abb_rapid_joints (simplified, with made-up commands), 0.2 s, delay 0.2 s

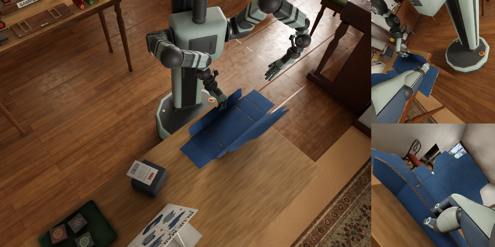R joints 122 4 66 136 62 41 12, 384 33 832, 19 10 -98, 86 47 21, 0, tips 12 31 104, 18 40 105, 3 40 105, -11 39 102. L joints 150 -1 -64 123 -60 -45 -106, 304 375 908, -2 29 -96, -9 95 29, 25, tips 46 -87 63, 23 -120 82, 4 -129 86, -15 -122 82. Torso joints 606. Base. Camera 1161 -399 2017, -52 16 -84, 28 96 1
T_ROB_R: MoveAbsJ [121.5,4.1,65.8,136.0,62.3,40.7,11.6], v10, fine, tool0;
T_ROB_R: g_MoveTo 0.0;
T_ROB_R: Set_thumb [12.4,30.8,104.0];
T_ROB_R: Set_index [17.6,39.9,104.8];
T_ROB_R: Set_middle [2.8,39.9,104.8];
T_ROB_R: Set_ring [-10.6,39.4,102.2];
T_ROB_L: MoveAbsJ [149.6,-0.5,-63.8,123.4,-59.9,-44.6,-105.7], v10, fine, tool0;
T_ROB_L: g_MoveTo 24.9;
T_ROB_L: Set_thumb [46.3,-87.0,62.6];
T_ROB_L: Set_index [22.5,-120.4,81.5];
T_ROB_L: Set_middle [3.7,-128.7,85.9];
T_ROB_L: Set_ring [-14.6,-122.0,82.0];
Set_torso [606.0];
Set_base [0.0,0.0,0.0];

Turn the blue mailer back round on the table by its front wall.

T_ROB_R: MoveAbsJ [129.3,-9.9,65.1,136.0,71.6,33.0,41.0], v300, fine, tool0;
T_ROB_R: Set_thumb [15.9,67.9,80.2];
T_ROB_R: Set_index [14.7,17.6,91.9];
T_ROB_R: Set_middle [4.4,28.1,98.0];
T_ROB_R: Set_ring [-9.3,34.0,99.5];
T_ROB_L: MoveAbsJ [148.9,-7.8,-59.1,128.1,-59.7,-41.1,-105.1], v150, fine, tool0;
T_ROB_L: g_MoveTo 25.0;
T_ROB_L: Set_thumb [46.8,-87.2,63.1];
T_ROB_L: Set_index [22.5,-120.2,81.7];
T_ROB_L: Set_middle [4.3,-128.6,86.0];
T_ROB_L: Set_ring [-15.1,-121.7,81.3];
Set_torso [603.9];
Set_base [0.1,0.1,0.0];
